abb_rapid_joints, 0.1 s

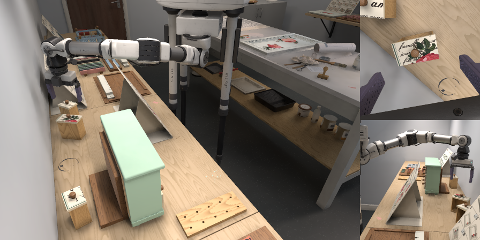R joints 15 109 98 72 66 86 88, 610 -496 214, -5 -6 -100, -11 99 -6, 110. Torso joints 684. Base. Camera 1406 208 718, -81 -20 -55, -24 97 0
MoveAbsJ [15.5,109.2,97.6,71.5,66.4,85.7,88.3], vmax, fine, tool0;
g_MoveTo 110.0;
Set_torso [684.2];
Set_base [0.0,0.0,0.0];

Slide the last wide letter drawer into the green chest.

MoveAbsJ [20.0,107.0,101.4,69.0,69.6,85.3,86.8], vmax, fine, tool0;
